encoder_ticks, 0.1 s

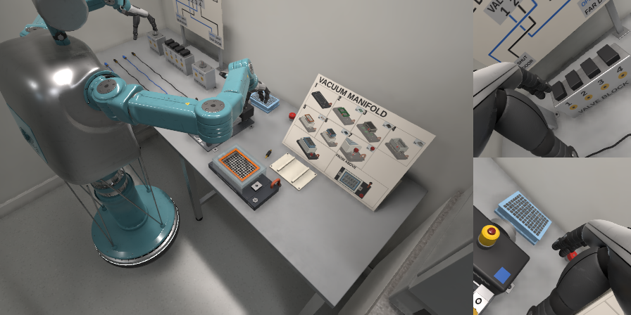R joints 110 74 -106 107 70 -58 44, 531 -388 928, -8 1 -100, 99 -7 -8, 96, tips 15 -12 123, 21 106 124, 4 106 126. L joints 88 62 -64 117 63 -84 52, 530 280 1013, 0 0 -100, -100 0 0, 96, tips 15 12 123, 21 -106 124, 4 -106 125. Torso joints 251. Base. Camera -162 -914 1636, 48 43 -77, 66 -75 -1
3305,2890,846,3264,2839,1386,2546,96,15,-12,123,21,106,124,4,106,126,3054,2753,1320,3381,2763,1096,2635,96,15,12,123,21,-106,124,4,-106,125,251,0,0,2048

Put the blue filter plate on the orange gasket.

3278,2761,856,3134,2839,1420,2557,96,15,-12,123,21,106,124,4,106,126,3052,2754,1319,3380,2762,1098,2634,96,15,12,123,21,-106,124,4,-106,125,252,0,0,2048
